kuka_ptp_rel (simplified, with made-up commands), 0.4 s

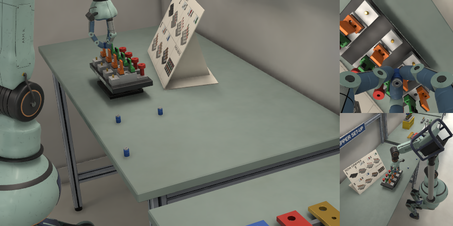R joints -36 -8 107 -8 74 -70, 295 186 170, -1 -3 -100, -31 95 -3, 9, tips 0 -12 145, 11 7 145, -10 6 145. Torso joints 154. Base. Camera -150 -1494 724, 33 84 -43, 92 -39 -6

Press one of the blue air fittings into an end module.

PTP_REL {A1 -10.61, A2 7.89, A3 -4.80, A4 -1.70, A5 -1.08, A6 2.11}
GRIP(0.0)
